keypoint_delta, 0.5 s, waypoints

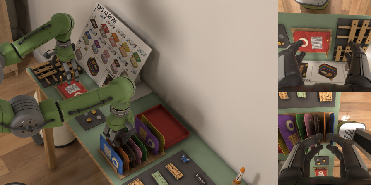R 11 1114 901, 0 100 0, -81 0 -59, 8, tips 18 -12 146, 18 12 147, -18 12 146, -18 -12 146. L -232 1150 1288, 0 100 -2, -59 1 81, 121, tips 18 71 147, 18 -66 147, -18 -66 147, -18 69 147. Base. Camera 1239, 5 70 72, 100 -8 0

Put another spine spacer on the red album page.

R500500500500500500500500500i500500500m500500500r500500500 L448501546521499476480502531t500485500i500522500m500520500r500478500 B500500500
